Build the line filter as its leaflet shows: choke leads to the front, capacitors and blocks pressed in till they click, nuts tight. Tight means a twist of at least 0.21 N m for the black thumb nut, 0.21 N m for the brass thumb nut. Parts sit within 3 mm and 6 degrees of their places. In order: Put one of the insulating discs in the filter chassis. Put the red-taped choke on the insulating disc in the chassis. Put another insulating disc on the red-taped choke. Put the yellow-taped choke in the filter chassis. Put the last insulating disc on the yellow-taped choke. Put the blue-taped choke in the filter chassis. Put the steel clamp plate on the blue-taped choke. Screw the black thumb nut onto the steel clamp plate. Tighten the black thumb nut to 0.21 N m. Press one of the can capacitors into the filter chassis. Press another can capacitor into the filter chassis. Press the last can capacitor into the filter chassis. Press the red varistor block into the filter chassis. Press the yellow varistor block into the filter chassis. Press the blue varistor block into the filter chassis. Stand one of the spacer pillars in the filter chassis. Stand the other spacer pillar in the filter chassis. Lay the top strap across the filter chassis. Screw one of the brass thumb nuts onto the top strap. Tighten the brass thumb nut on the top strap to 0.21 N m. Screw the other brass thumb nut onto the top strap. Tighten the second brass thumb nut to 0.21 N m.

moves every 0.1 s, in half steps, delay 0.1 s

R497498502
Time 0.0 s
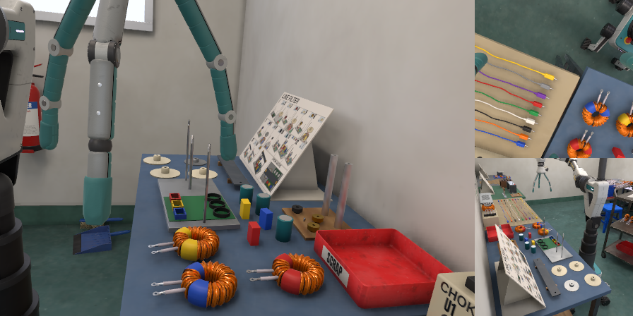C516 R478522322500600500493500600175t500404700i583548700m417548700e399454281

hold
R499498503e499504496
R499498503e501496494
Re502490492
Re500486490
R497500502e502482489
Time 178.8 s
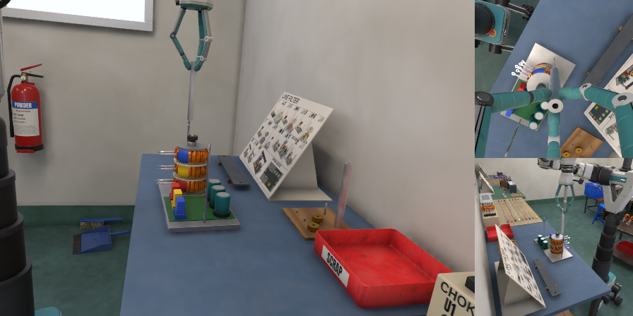C516 R471508498500600500597500524011t500491698i510507698m488507699e481451411

Rt499515495
Rt499515495
R496496501t499515495
R492492503t499515495
Rt499515495i476489490m530486486
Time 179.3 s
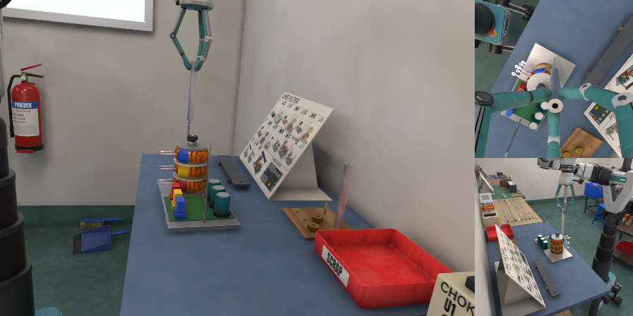C516 R471508498500600500597501524011t500491699i510507698m488507699e481451412

R492498503t499515494
R494504502t499516494
R496510501t499515494
R496512501t499515495
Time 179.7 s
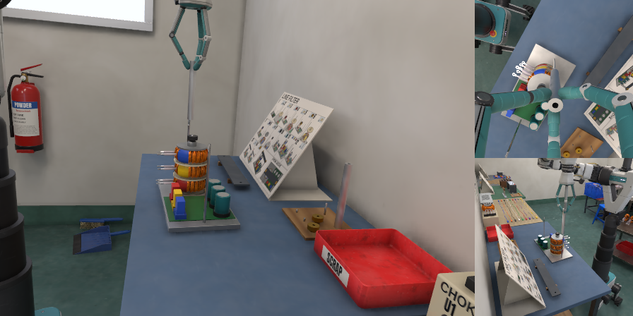C516 R470508499500600500597500524011t500491699i510507699m488507699e481451412

R496498501t499515495
Rt499515495
Rt499515495
R498498501t499515494
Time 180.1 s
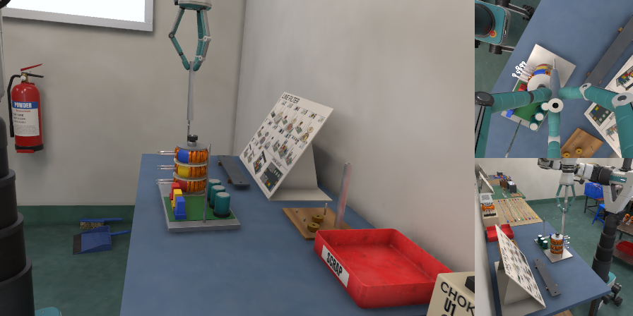C516 R470508499500600500597500524011t500491699i510507699m488507699e481451412

Rt498515494
Rt498515495
Rt498515495
R495496503t498515495
R493492505t498515495
R493494505t498515495
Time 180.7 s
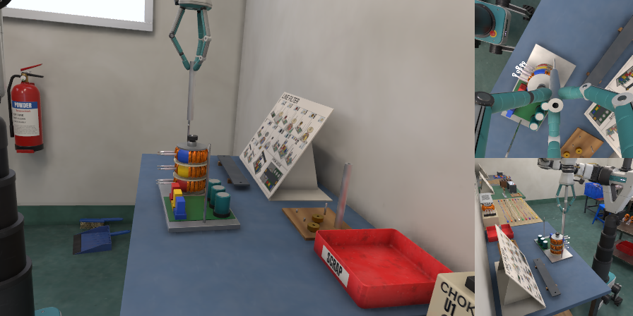C516 R470508499500600500597501524011t500491699i510507699m488507699e481451412

R495500503t498515494
R497506502t498515494
R496510501t498515494
R496512501t498514495
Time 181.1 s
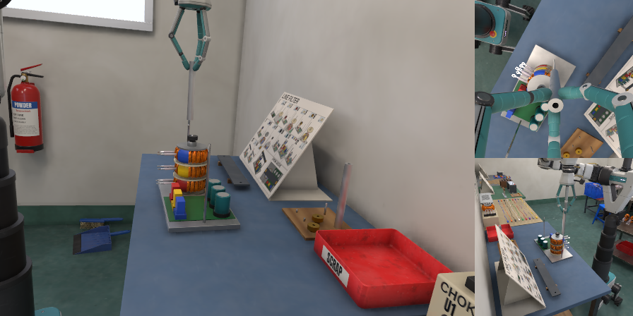C516 R470508499500600500597500524011t500491698i510507699m488507699e481451413

R497498502t498514495
R498496501t498514495
Rt498514495
Rt498514495
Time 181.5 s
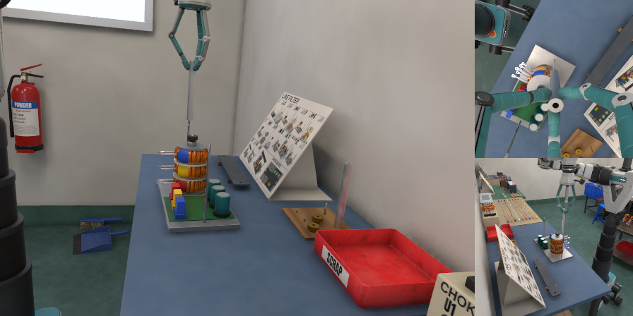C516 R470508499500600500597500524011t500491698i510507699m488508699e481452413

Rt498514495
Rt498514495
Rt498514495
R496496501t498514495
R493492500t498514495
R494496502t498514495
R494500502t498515495
R494508502t498515495
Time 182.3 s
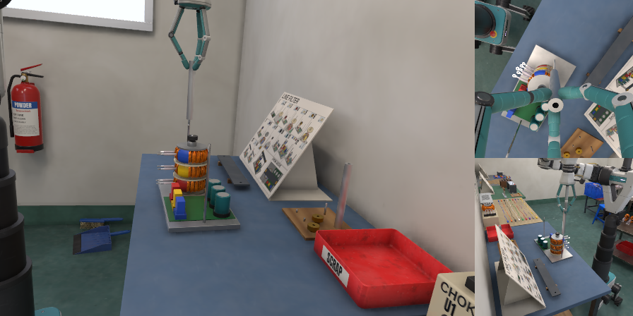C516 R469508499500600500597501524011t500491699i510507699m488507699e481451413

R496512501t498515495
R496514501t498515495
R498512501t498515494
R498512501t498515494
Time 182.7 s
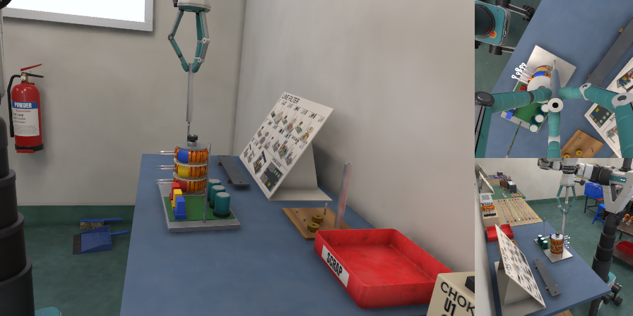C516 R469510499500600500597500524011t500491699i510507699m488507699e482452413

R496512501t498515494
R496514501t498514495m529485486
R496512501t498514495
R497508502t498514495i475490489
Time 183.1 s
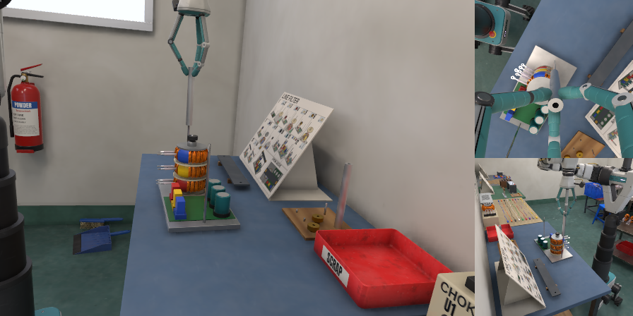C516 R469512499499600500597501524011t500491699i510507699m488507699e482454413

R497498502t498514495
R498496501t498514495
Rt498514495
Rt498514495
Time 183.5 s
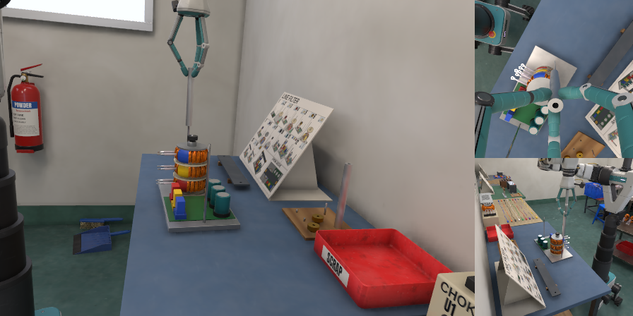C516 R469512499500600500597500524011t500491699i510507699m488507699e482454413

Rt498514495
Rt498514495
Rt498514495
R498494501t498514495
R500492500t498515495
R499496498t498515495
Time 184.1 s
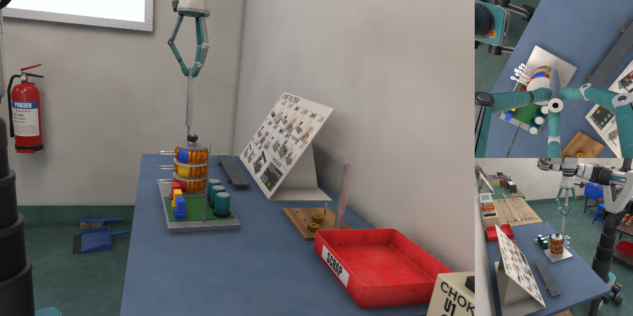C516 R469512499500600500597501524011t500491699i510507699m488507699e482454413

R497502499t498515494
R496508498t498515494
R496510501499500498500t498515494
Rt498514495m530486486
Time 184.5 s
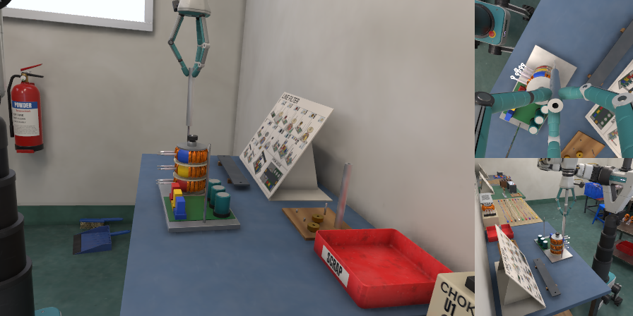C516 R469512499500600500597500524011t500491699i510507699m488507699e482454412

R497498502500500500500t498514495i476489489
R498496501t498514495
Rt498514495
Rt498514495
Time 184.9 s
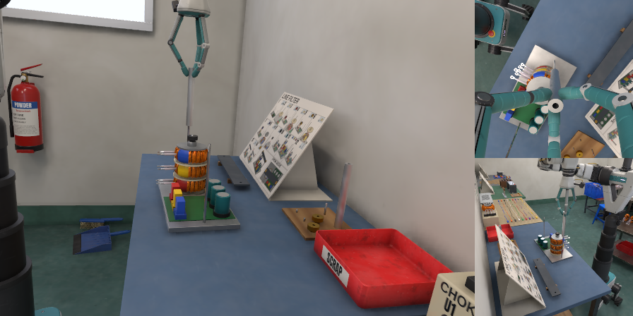C516 R469512499500600500597500524011t500491699i510507699m488507699e482454412

Rt498514495
Rt498514495
Rt498514495
R494494502499500498500t498514495
R491492504t498514495
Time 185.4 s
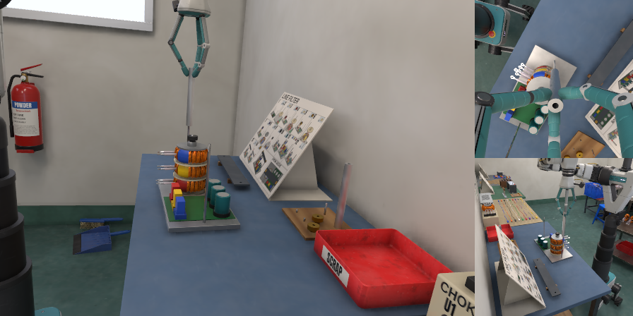C516 R469512499500600500597500524011t500491699i510507699m488508699e482454412

R493496505t498514495
R495502503t498514495
R498508501t498514495
R497510499t498514495
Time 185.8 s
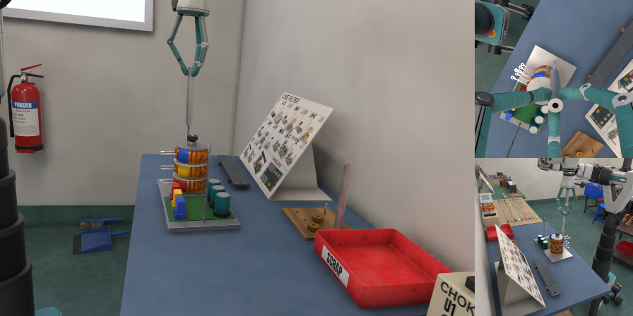C516 R469512499500600499597500524011t500491699i510507699m488507699e482454413

R496508501t498514495
R497496502t498514495
R498496501t498514494
Rt498514494
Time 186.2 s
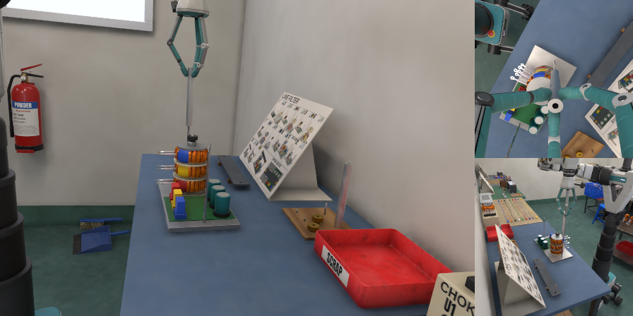C516 R469512499500600500597500524011t500491699i510507698m488507698e482454413

Rt498514495
R496498501t498514495
Rt498514495
Rt498515495
R497494502t498515495
R498494504t498515495
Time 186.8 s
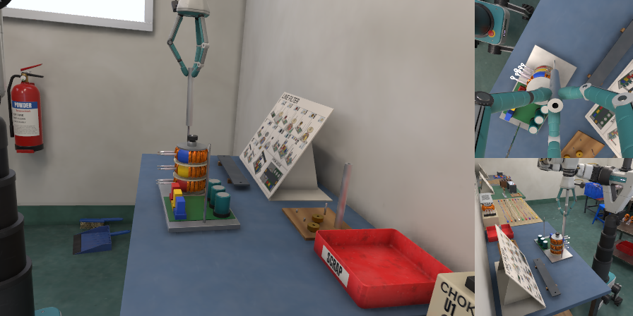C516 R469512499500600499597500524011t500491698i510507698m488507699e482454413

R498496504t498515495
R497502502t498515495
R498506501t498515495
R497508499t498515495
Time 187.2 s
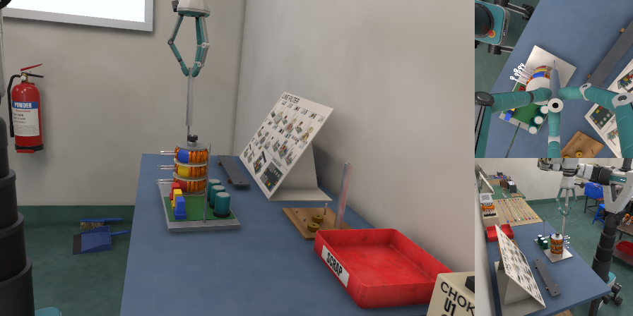C516 R469512500500600499597500524011t500491699i510507698m488507699e482454413

Rt498515494
R497498502t498514494
Rt498514495
Rt498514495i475490489
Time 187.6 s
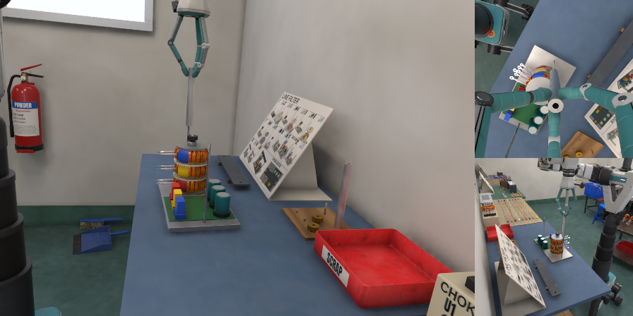C516 R469512500500600499597500524011t500491698i510507698m488508699e482454413

R497498499t498514495
Rt498514495
Rt498514495
Rt498514495
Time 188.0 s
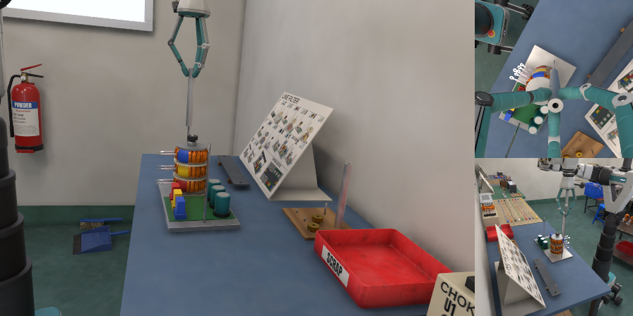C516 R469512500500600499597500524011t500491698i510507698m488507699e482454413

Rt498514495
Rt498514495
R494494499t498514495
R493492497t498514495
R493494497t498514495
R494500499t498514495
R496506501t498514495
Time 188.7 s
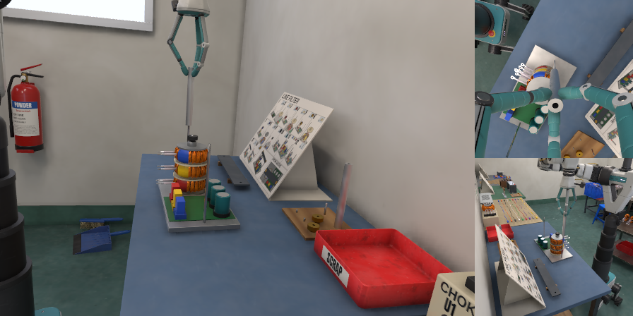C516 R469512499500600499597500524011t500491698i510507698m488507699e482454413

R497508502t498514495
Rt498514495
R497498502t498514495
R498498501t498514495
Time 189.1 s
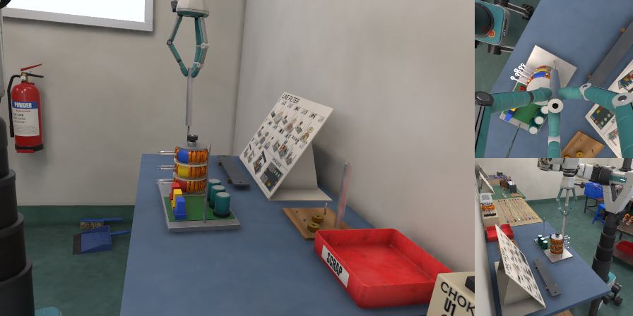C516 R469512499500600500597500524011t500491698i510507698m488507698e482454413

Rt498514495
R497498499t498514495
Rt498514495
Rt498514495
Rt498514495
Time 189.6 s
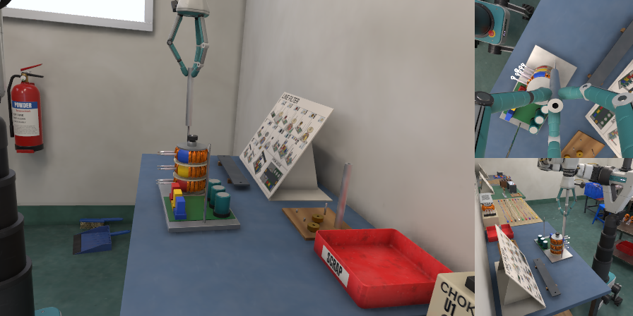C516 R469512499500600499597500524011t500491698i510507698m488507699e482454413

R497508502t498514495
R495524503t498514495
R495548503t498514495m529485486
R493572505t498514495
R495586506t498514495
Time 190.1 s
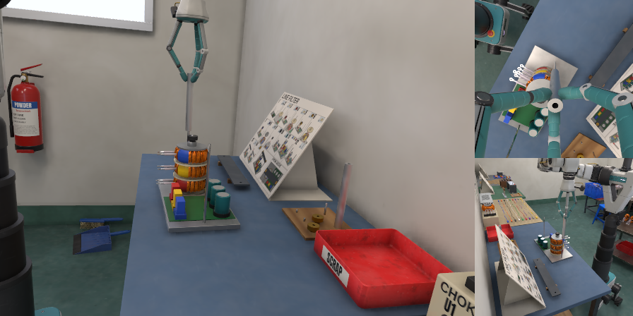C516 R469517499500600499597500524011t500491698i510507698m488507699e482456413

R493598505t498514495
R493610505t498514495m530486486
R491614501t498514495
R491608501t498514495
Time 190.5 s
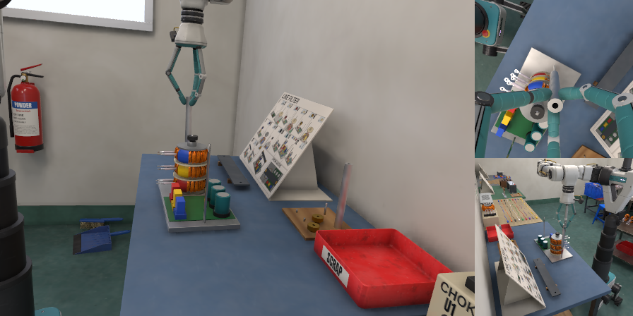C516 R469532500500600499597500524011t500491698i509507698m488507699e483464413

R492596503t498514495e502546496
R493576505t498513495e501536497
R492556506t498513495i477487489e501526497
R491536504t498513495m532486485
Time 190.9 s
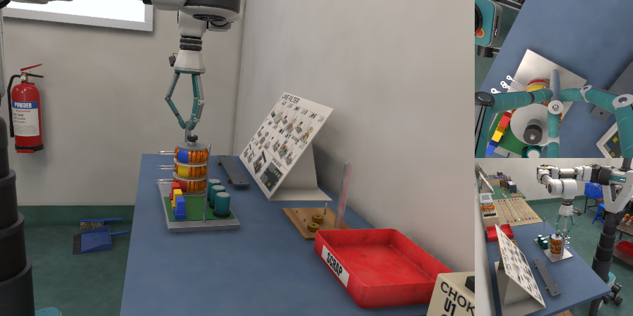C516 R469549500500600499597500524011t500492698i508509698m486507699e484472413

Rt498512495m533487485
Rt498512495
Rt498512496i478486489
Rt498512496
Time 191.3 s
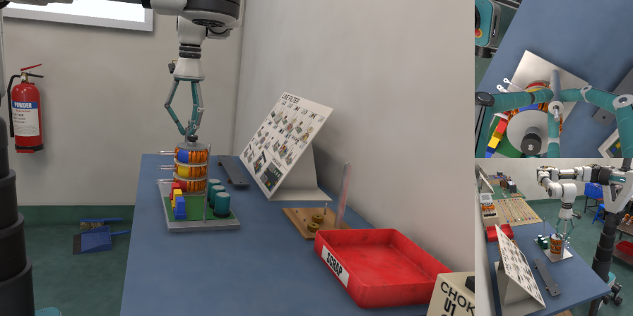C516 R468553500501600499597500524011t500493698i508509698m486508699e484474414

Rt498512496m533487485
R493498505t499508497i484490493m524491491
Rt500502499i495497498m507497498
R493500505t500499500i501500500m499500500
R495500503t500499500i501500500
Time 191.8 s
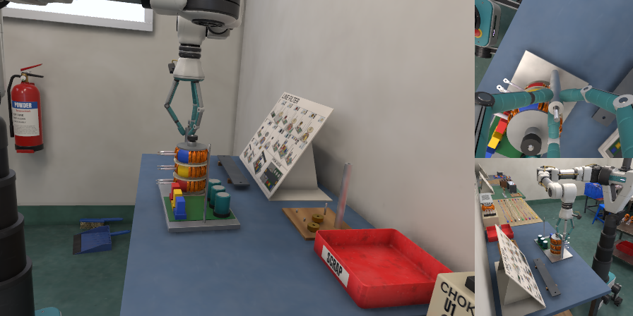C516 R468553500500600499597500524013t500492698i508510698m484509699e484474414

R497496502t500498500i502501500m500501500
R497480499t500497500i502501500m500500499
R501460497t500491500i506503500m497502499
R511436492t500488501i508502501m494504500
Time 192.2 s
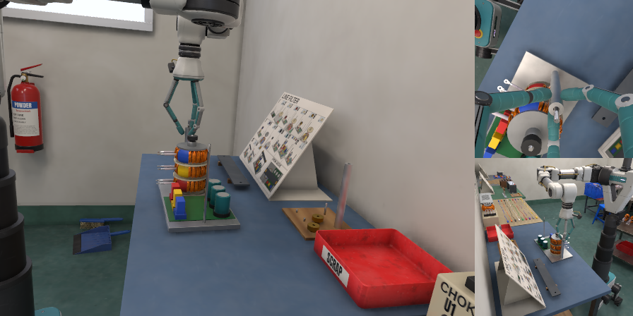C516 R468553500500600499597500524017t500490698i510511698m482510700e484474414

R529420485t500490501i508501501
R555420471m499501501
R581430456m502499500
R599452443t500499501i501500500m503498500
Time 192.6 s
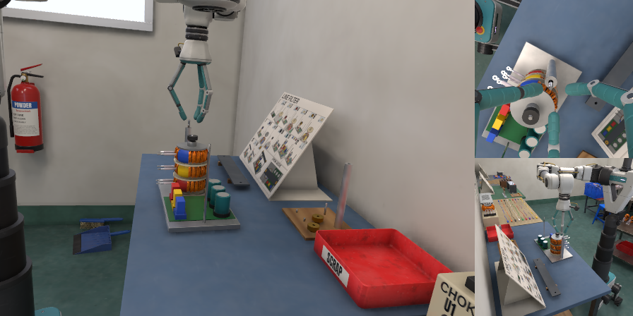C516 R474540497500600500597500524035t500478699i519512699m477513700e484469410

R609470436i501500500
R614484433500502500500
R617490431500504500500
R616492429500508500500
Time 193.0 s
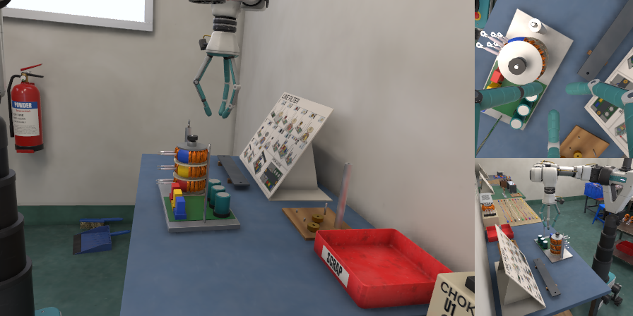C516 R493536486500600500597500524034t500477700i520512699m479512699e483467399

R615496427499512498500
R615500427499516498500
R613504428499522498500e496498469
R613504428499526498500
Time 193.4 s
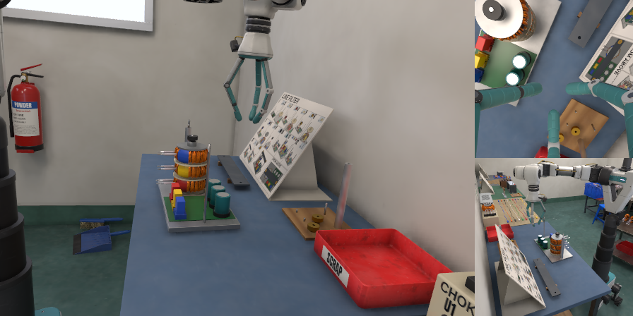C516 R512535474499600500599501517034t500477700i520512699m479512699e482468391

R612504430499528498500
R609498432499530498500
R607496433499532498500
R606496436499534498500
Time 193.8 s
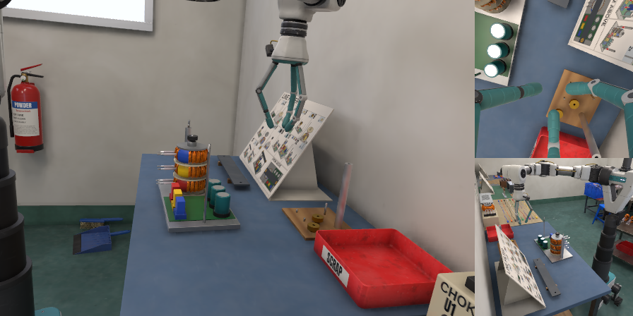C516 R532536462499600500600501501034t500477700i520512699m479512699e481468389

R608500435499534498500
R610506434501534497500
R608510435501530497500
R599520436499524496500
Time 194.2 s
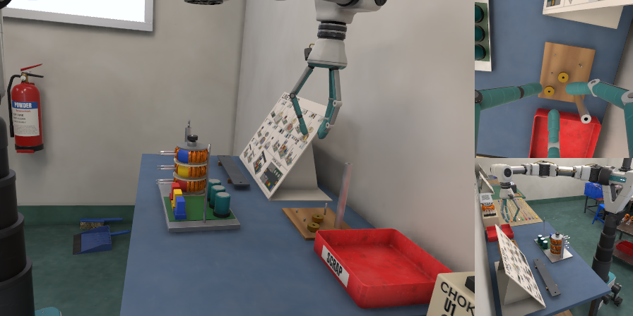C516 R550537451498600500598502481034t500477700i520512699m479512699e482468392

R583530445
R556542461498506497500
R531546478
R511532492
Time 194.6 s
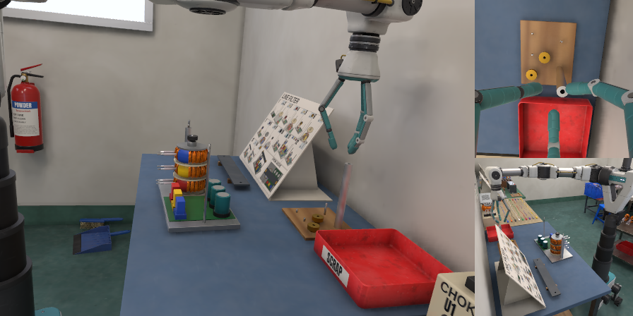C516 R564543443499600500596501473034t500477700i520512699m479512699e483470401

hold
hold
R496498501
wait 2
R496504501
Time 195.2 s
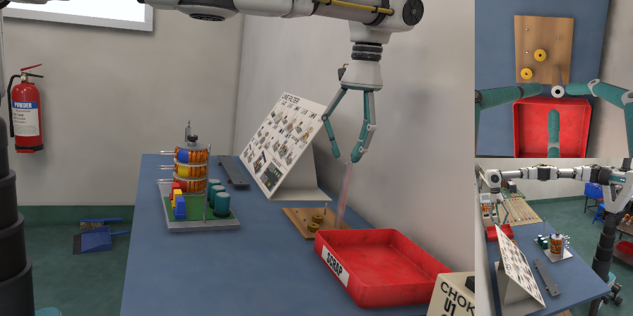C516 R565546442500600499596500473034t500477700i520512699m479512699e484472403

R497516502
R499528503
R499534503
R499530503
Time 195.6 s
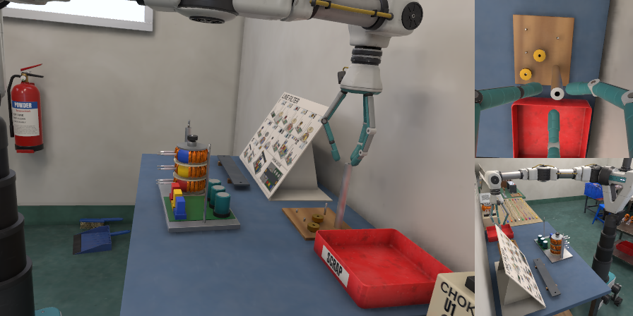C516 R566549442500600499596500473034t500477700i520512699m479512699e484474404

R497524502
hold
R494504502
hold
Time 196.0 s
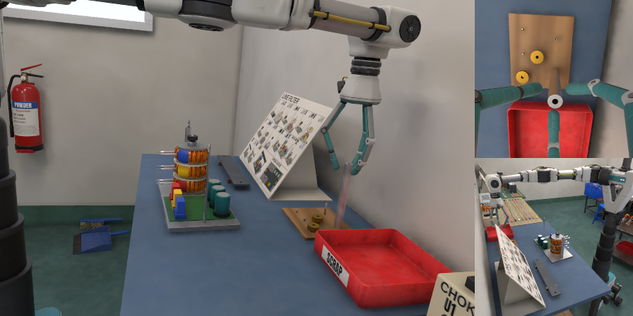C516 R566554442500600499596500473034t500477700i520512699m479512699e484476406

hold
hold
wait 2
R493496500
hold
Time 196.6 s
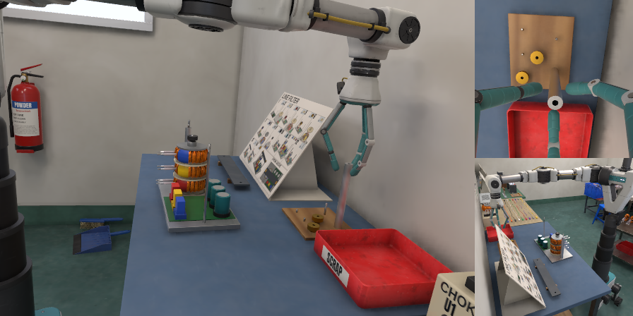C516 R566554443500600499596500473034t500477700i520512699m479512699e484476406

hold
hold
R494498499t500504500i498498500m503498500
Rt500510500i493495500m508496500
Rt500513500i490494500m510494500
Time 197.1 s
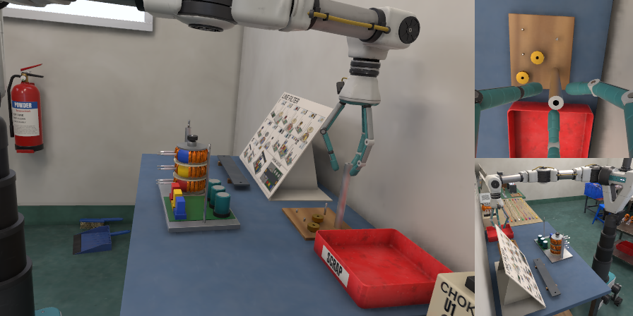C516 R566554443500600499596500473032t500478700i520512699m480511699e484476405

Rt500506500i491495500m509495500
R496498501t500504500i496498500m504497500
R496496501t500506497i494497497m506497497
R496482501t500514494i485491493m515492493
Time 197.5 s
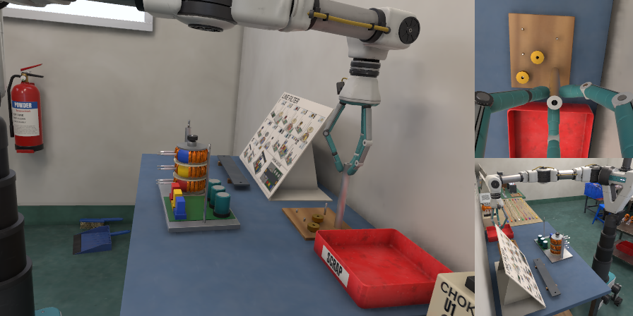C516 R566554442500600499596500473015t500487700i512507700m488507700e484476405

R497460502t500520491i476486488m524486488
R494428499t500519492i474485488m525485488
R486402497i474484487
R462392495t500518493
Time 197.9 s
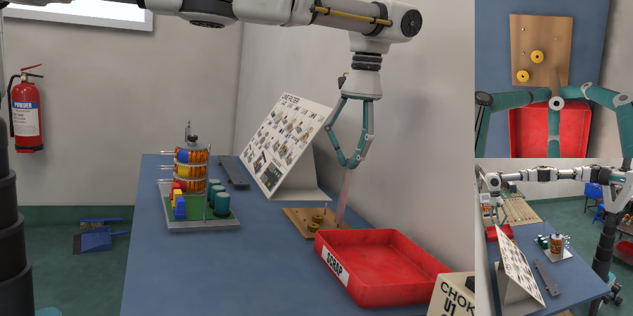C516 R566549442500600499596500473011t500491698i512508699m489506699e484474405

R432392494m525487488
R403404490
R384414488
R373424486
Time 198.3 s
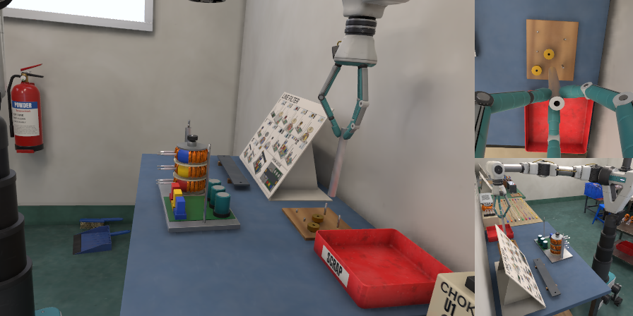C516 R558532441501600499596499473011t500491698i512507699m490506699e482466392

R369428486e469478402
R368432485e464478410
R367438483
R367440480
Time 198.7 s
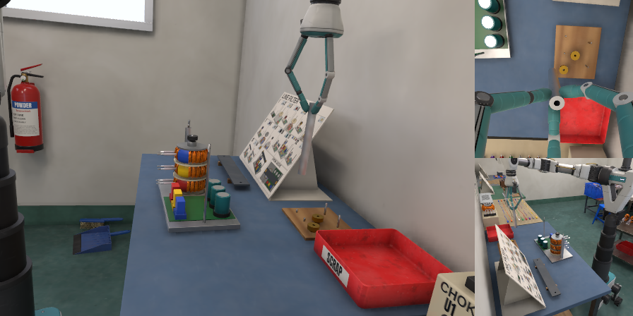C516 R538520439501600499596498473011t500491698i512507699m490506699e477462374

R370436481
R369434484
R367432488
R367434490t500517494m524488489
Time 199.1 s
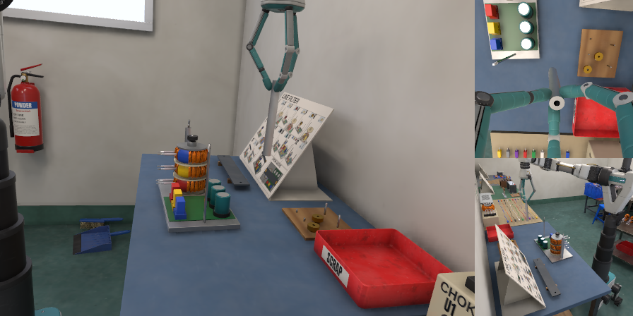C516 R517511436501600499596499473011t500491698i512507699m490506698e470460362

R371440490
R384462491e476492466
R404486491
R433512495
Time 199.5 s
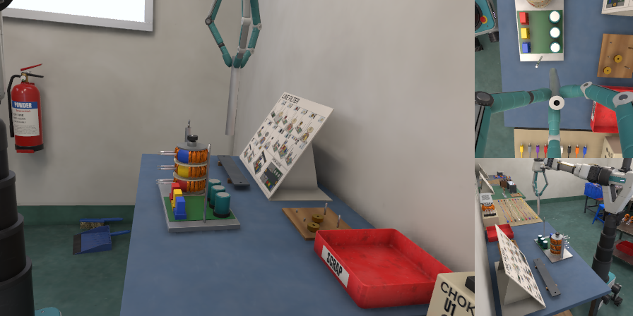C516 R496501434501600499596499473011t500491698i512507699m490506698e466458356

R464526498
R483524500
R493512500
R496502501
